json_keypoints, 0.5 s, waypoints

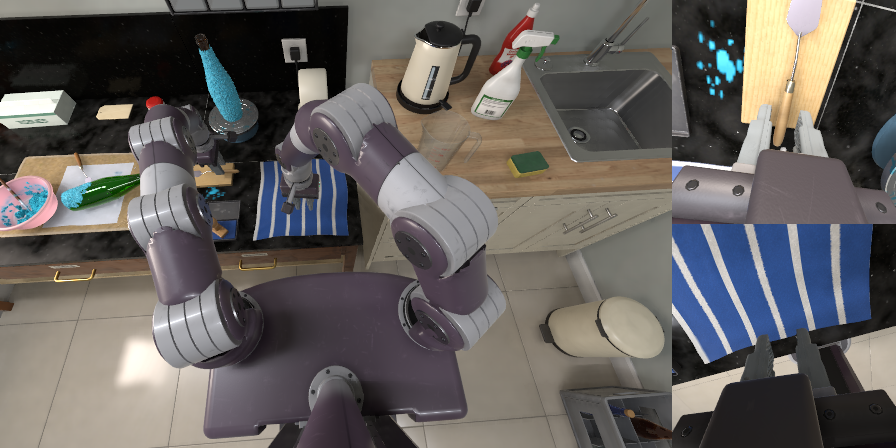R 404 63 112, 0 0 -100, -13 -99 0, 26. L 599 350 51, 7 -1 -100, 100 -1 7, 26. Camera 6 -1 818, 42 -3 -91, -7 -100 0
{"right": {"points": [404.5, 63.0, 231.9, 407.3, 85.6, 111.9, 401.2, 40.0, 112.0]}, "left": {"points": [590.4, 350.6, 171.0, 622.1, 349.7, 52.9, 576.0, 349.9, 49.6]}}

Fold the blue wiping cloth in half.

{"right": {"points": [387.7, 14.8, 218.1, 403.4, 31.7, 98.1, 372.0, -1.9, 98.1]}, "left": {"points": [513.7, 273.4, 211.9, 545.2, 272.6, 93.8, 499.1, 272.8, 90.6]}}
